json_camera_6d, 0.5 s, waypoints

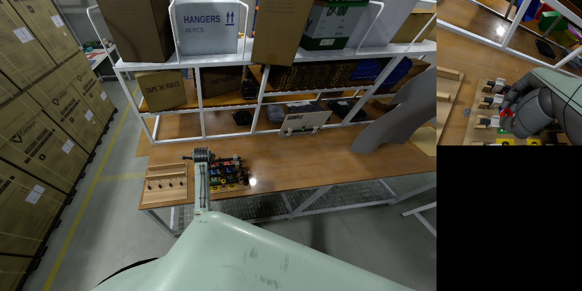R -85 134 897, -11 74 66, 25 -62 74, 14, tips 19 38 148, 31 69 149, 8 72 150, -13 52 68. Base. Head -69 49. Camera 911, 0 -66 -75
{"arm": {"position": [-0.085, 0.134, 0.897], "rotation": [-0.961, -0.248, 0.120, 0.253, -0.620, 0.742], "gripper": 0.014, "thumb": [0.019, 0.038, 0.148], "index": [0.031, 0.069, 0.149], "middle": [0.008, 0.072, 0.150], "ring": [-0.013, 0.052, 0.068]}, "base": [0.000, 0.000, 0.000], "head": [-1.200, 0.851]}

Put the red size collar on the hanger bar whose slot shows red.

{"arm": {"position": [0.002, 0.057, 0.982], "rotation": [-0.985, -0.036, -0.170, -0.115, -0.599, 0.793], "gripper": 0.000, "thumb": [0.020, 0.052, 0.144], "index": [0.030, 0.064, 0.148], "middle": [0.008, 0.064, 0.147], "ring": [-0.013, 0.052, 0.068]}, "base": [0.000, 0.000, 0.000], "head": [-1.200, 0.851]}
